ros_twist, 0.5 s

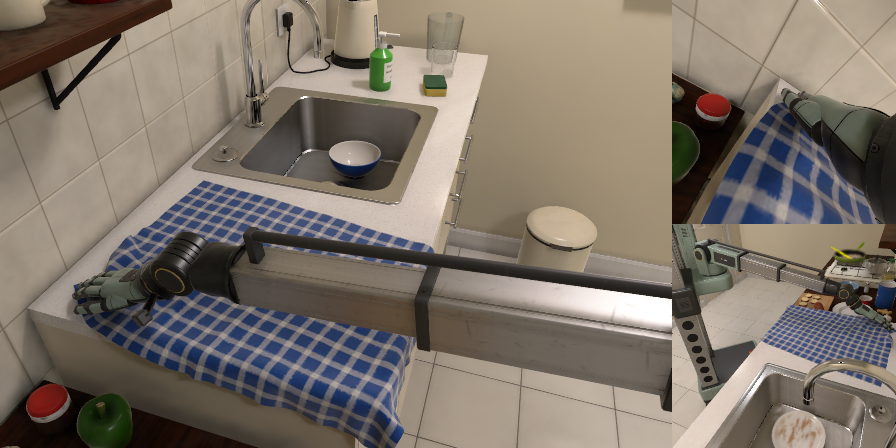R 713 -745 881, 11 -14 -98, 60 -78 18, 30, tips 56 104 74, 27 143 96, 3 155 101, -18 145 97. Camera 680 -18 1564, -36 -72 -60, -89 45 0

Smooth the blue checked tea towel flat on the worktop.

twist: {linear: {x: 0.064, y: 0.025, z: -0.020}, angular: {x: -0.15, y: -0.12, z: 0.05}}
gripper: {position: 0.027}
thumb: {thumb_x: 0.000, thumb_y: 0.000, thumb_z: 0.000}
index: {index_x: 0.000, index_y: 0.000, index_z: 0.000}
middle: {middle_x: 0.001, middle_y: -0.003, middle_z: 0.002}
ring: {ring_x: 0.000, ring_y: 0.000, ring_z: 0.000}
